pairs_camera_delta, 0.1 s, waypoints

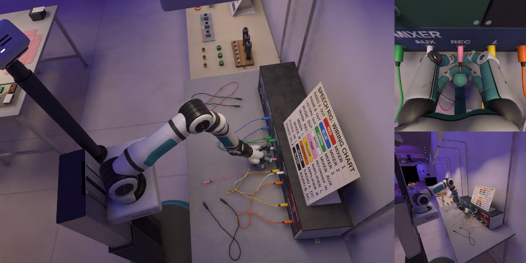R 368 150 1440, 76 31 58, -49 85 18, 20, tips 0 -24 147, 23 -8 147, 5 7 143, 12 -17 93, -8 -3 143. Base. Camera 2225, -13 -53 -84

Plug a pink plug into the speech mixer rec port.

position x=+11 y=-2 z=-3 rotation rx=-0.3 ry=-0.3 rz=+0.0 grip=-14 thumb thumb_x=+0 thumb_y=+0 thumb_z=+0 index index_x=+0 index_y=+0 index_z=+0 middle middle_x=-7 middle_y=-10 middle_z=-8 ring ring_x=+0 ring_y=+0 ring_z=+0 little little_x=+10 little_y=+9 little_z=-8 | base forward=+0 left=+0 turn_left=+0.0
